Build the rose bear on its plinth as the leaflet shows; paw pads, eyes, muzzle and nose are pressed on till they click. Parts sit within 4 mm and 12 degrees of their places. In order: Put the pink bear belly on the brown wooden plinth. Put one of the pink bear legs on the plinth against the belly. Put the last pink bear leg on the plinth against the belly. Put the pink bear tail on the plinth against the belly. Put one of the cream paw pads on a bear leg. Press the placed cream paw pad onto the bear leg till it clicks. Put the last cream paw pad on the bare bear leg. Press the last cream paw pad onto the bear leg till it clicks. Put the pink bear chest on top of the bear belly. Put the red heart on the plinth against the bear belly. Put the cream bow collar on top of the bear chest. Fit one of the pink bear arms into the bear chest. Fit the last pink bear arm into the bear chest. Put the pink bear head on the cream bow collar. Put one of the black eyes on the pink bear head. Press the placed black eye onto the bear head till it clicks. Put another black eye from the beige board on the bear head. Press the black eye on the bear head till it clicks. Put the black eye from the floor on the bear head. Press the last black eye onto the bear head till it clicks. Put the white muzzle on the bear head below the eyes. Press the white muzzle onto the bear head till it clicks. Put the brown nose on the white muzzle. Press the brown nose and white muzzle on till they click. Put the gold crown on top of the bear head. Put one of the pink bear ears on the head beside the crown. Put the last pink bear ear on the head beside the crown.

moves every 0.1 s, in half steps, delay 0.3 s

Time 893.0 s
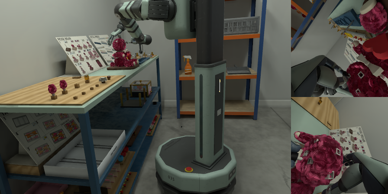C516 R441516686488598517417499444081t512490603i518589604m504589605r489590602e529466658 L467513675404499527473503404003t514473604i513451606m505462555r492464549e468465596

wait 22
L500498498
L497496497500508502500t500495499i501505499
L495494497500514502500t499496499m500501501r500501501
L494494499500516500500
L494496499500512500500e503474497
L497498497500506500500m500500501e504484499
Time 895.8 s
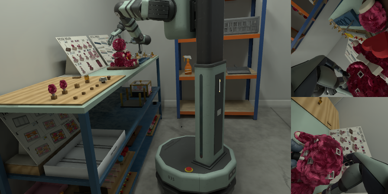C516 R441516686488598517417499444081t512490603i518589604m504589605r489590602e529466658 L466513675405498531469503405004t513473604i514451606m505462555r492464549e468463596

L502498498e500498500
Le498506498
hold
hold
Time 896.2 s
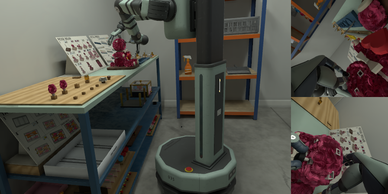C516 R441516686488598517417499444081t512490603i518589604m504589605r489590602e529466658 L465512675407498538462503407003t513473604i514451606m505463557r492465550e469457595

hold
Lt501495498
hold
hold
hold
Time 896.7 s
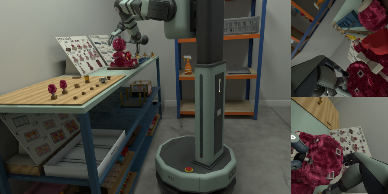C516 R441516686488598517417499444081t512490603i518589604m504589605r489590602e529466658 L465512675407498538462503407003t513473604i514451606m505463557r492465550e469457595

hold
hold
hold
hold
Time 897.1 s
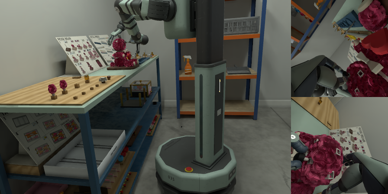C516 R441516686488598517417499444081t512490603i518589604m504589605r489590602e529466658 L465512675407498538462503407003t513473604i514451606m505463557r492465550e469457595

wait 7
Lt501496499
hold
hold
hold
hold
hold
hold
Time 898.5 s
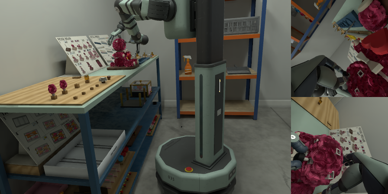C516 R441516686488598517417499444081t512490603i518589604m504589605r489590602e529466658 L465512675407498538462503407003t513473604i514451606m505463557r492465550e469457595

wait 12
L500498500
hold
L498500500
L496500501
L496500499
hold
L498498498
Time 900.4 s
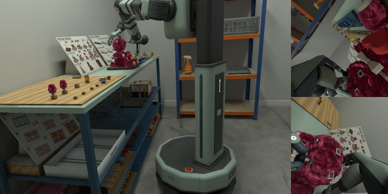C516 R441516686488598517417499444081t512490603i518589604m504589605r489590602e529466658 L464512675407498538462503407003t514473604i514451606m505463557r492465550e469457595

L498498498
L498498498
hold
hold
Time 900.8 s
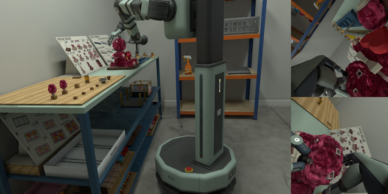C516 R441516686488598517417499444081t512490603i518589604m504589605r489590602e529466658 L463512675407498538462503407003t514473604i514451606m505463557r492465550e468458595

hold
hold
hold
hold
hold
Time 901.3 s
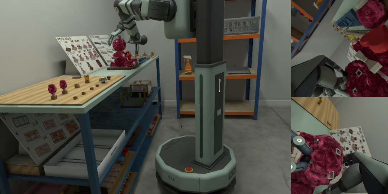C516 R441516686488598517417499444081t512490603i518589604m504589605r489590602e529466658 L463512675407498538462503407003t514473604i514451606m505463557r492465550e468457595

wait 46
L500498500
hold
hold
hold
hold
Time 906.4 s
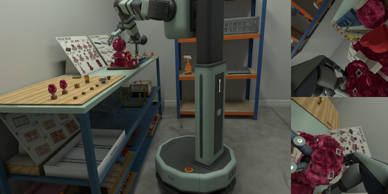C516 R441516686488598517417499444081t512490603i518589604m504589605r489590602e529466658 L463512676407498538462503407003t514473604i514451606m505463557r492465550e468458595

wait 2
Lt500498500
Lt500499500i500502500
Lt500501500i500499500
hold
Lt500501500i500499500
Lt500501500i500499500
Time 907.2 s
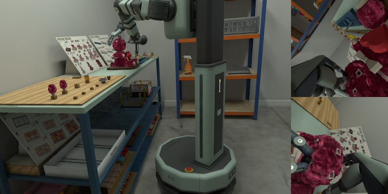C516 R441516686488598517417499444081t512490603i518589604m504589605r489590602e529466658 L463512676407498538462503407004t513474604i514451607m505463557r492465550e468458595

Lt500504500i499497500
Lt500509500i499492499m500500502r500500502
Lt499511500i499491499m500501503r500501503
Lt500511500i500493499m500501503r500501504
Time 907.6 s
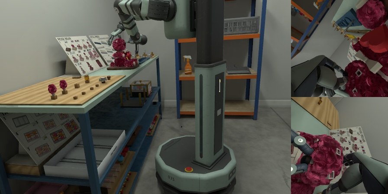C516 R441516686488598517417499444081t512490603i518589604m504589605r489590602e529466658 L463512676407498538462503407006t513474604i514449606m505463557r492465550e468458595

Lt500508500m500500503
Lt500506500i500499500r500500502
Li499501500
Lt499502501m500500501r500500501
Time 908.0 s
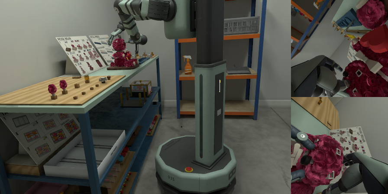C516 R441516686488598517417499444081t512490603i518589604m504589605r489590602e529466658 L463512676407498538462503407019t513485604i513441605m505464560r492466554e468458595

Lt500500501i500501500
Lt499499501
Lt499498500
Lt499498500
Lt500498500
Lt500498500
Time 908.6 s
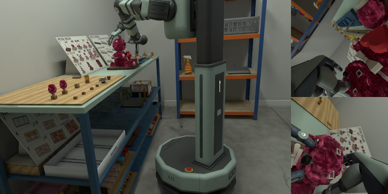C516 R441516686488598517417499444081t512490603i518589604m504589605r489590602e529466658 L463512676407498538462503407022t513488605i513441605m505464562r492466555e468458595

Lt500497500
hold
hold
Lt501498500
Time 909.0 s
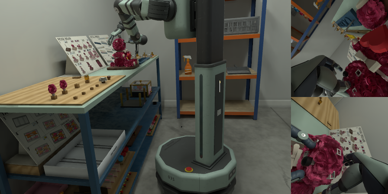C516 R441516686488598517417499444081t512490603i518589604m504589605r489590602e529466658 L463512676407498537462503407021t512486605i513441605m505464562r492466555e468458595

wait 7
Lt501500500
hold
hold
hold
Lt500501500
hold
hold
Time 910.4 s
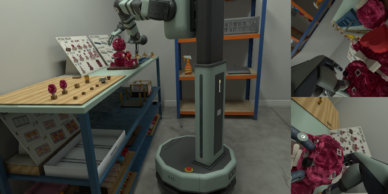C516 R441516686488598517417499444081t512490603i518589604m504589605r489590602e529466658 L463512676407498538462503407018t513483605i513441605m505464562r492466555e468458595

hold
Lt500501500
hold
hold
hold
Lt500502500
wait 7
Lt500500499
Lt500500499
Lt499500500
Lt500500501
hold
L505498497
L511500494
L515502493
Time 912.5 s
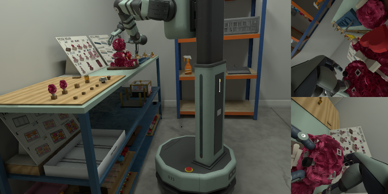C516 R441516686488598517417499444081t512490603i518589604m504589605r489590602e529466658 L463512676407498538462503407019t512484604i513441605m505464562r492466555e468458595

L515502495t500499500
L515502495t500498500
L511502495t500497500
L505500497t500497500
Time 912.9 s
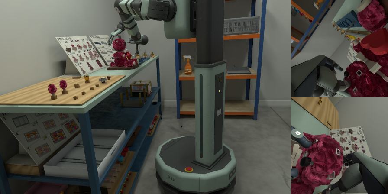C516 R441516686488598517417499444081t512490603i518589604m504589605r489590602e529466658 L465513675407498538462503407019t513484605i513441605m505464562r492466555e469457595

Lt500497500
hold
hold
hold
hold
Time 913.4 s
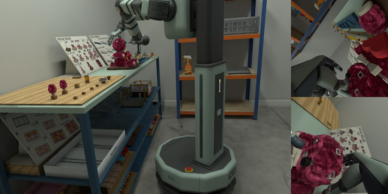C516 R441516686488598517417499444081t512490603i518589604m504589605r489590602e529466658 L466513674407498538462503407015t513480605i513441605m505464562r492466555e470457596

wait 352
R508498500 L502498500500498500500t500497500i500503500
R513498505 L500500502500494500500t500495500i500505500
R516498509 L498500502500490500500t500495500i500505500
R519498512 L498500502500490500500t500495500i500505500
R520500508 L498500502500490500500t500495500i500505500
R517498504 L500500500500492500500t499495500i500506500
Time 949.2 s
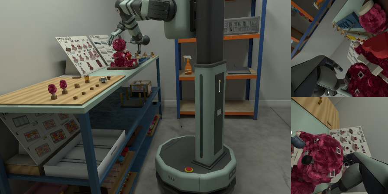C516 R441516687488598517417499444081t512490603i518589604m504589605r489590602e530466658 L466513675407498536464503407012t513478605i513443606m505464562r492466555e469459596

R512496499 L500500498500494500500t500498499i500503499
R512496497 Lt500491497i501509497m500500499r500500499
L500498498t500499500i500501500m500500501r500500501
Lt501493498i501506498m500500499r500500499
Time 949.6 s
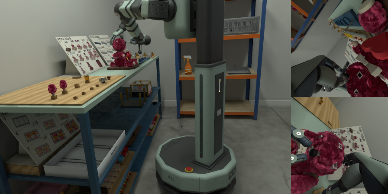C516 R444516689488598517417499444081t512490603i518589604m504589605r489590602e532463662 L466514675404499529471503404003t513472605i513449606m505464562r492466555e468464596

Lt501489496i502511496m500500498r500500498
Lt502484493i503516493
Lt499503501i499496501m500500501r500500501
Lt500497499i500502499m500500501r500500501
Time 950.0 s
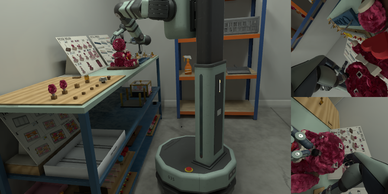C516 R445515690488598517417499444081t512490603i518589604m504589605r489590602e533461663 L465514675404499527473503404000t513468604i514454605m505464562r492466556e468464596

R503500495 Lt501492497i501508497m500500498r500499498
Lr500500497
Li501507497
Lt500504502i499495502m500500502r500501503
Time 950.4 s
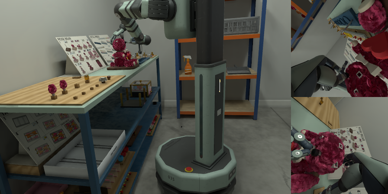C516 R445515690488598517417499444081t512490603i518589604m504589605r489590602e533461663 L465514675404499527473503404000t513466603i514455604m505464561r492466555e468464596

Lm500501503
Lr500500503
Lm500500502
Lm500499501
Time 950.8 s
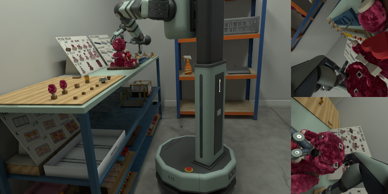C516 R444516689488598517417499444081t512490603i518589604m504589605r489590602e533461663 L465514675404499527472503404000t512465603i514456604m505464559r492466552e468464595

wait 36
L500498500
L498498500
R507500496 L496500499
R509500496 L498500498
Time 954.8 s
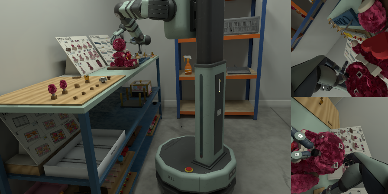C516 R444516689488598517417499444081t512490603i518589604m504589605r489590602e533461663 L465514675404499528472503404000t512469605i513452606m505464562r492467555e468464596

L498498500
R509500496 L496498501e500496498
R509500496 L496498499
R509498496i500498501 L496496499
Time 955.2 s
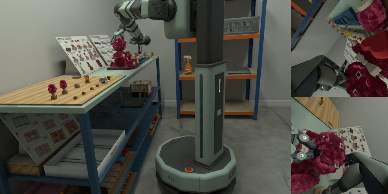C516 R445516690488598517417499444081t512490603i518589604m504589605r489590602e534461664 L464514676404499528472503404000t512469605i513452606m505464562r492467555e468464595

L494498499i500501499
R507500496 L492498500
Ri501498501
R507500496
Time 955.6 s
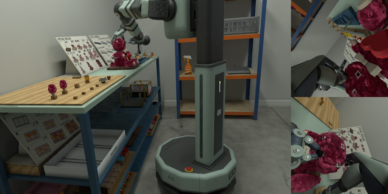C516 R446516689488598517417499445081t512490603i517590604m504589605r489590602e535459665 L464514676404499528472503404000t512469605i513452606m505464562r492467555e467463595

Ri502497501
Ri503495502 Li500502500
hold
Ri504495502 Lt501500499
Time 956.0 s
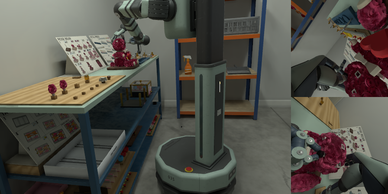C516 R446516689488598517417499445081t512490603i516592603m504589605r489590602e536458666 L463514676404499528472503404000t512469605i513451605m505463562r492467555e467463595

hold
Ri504495502
hold
Ri504495502 Li500502499
Lt501498500i501504499
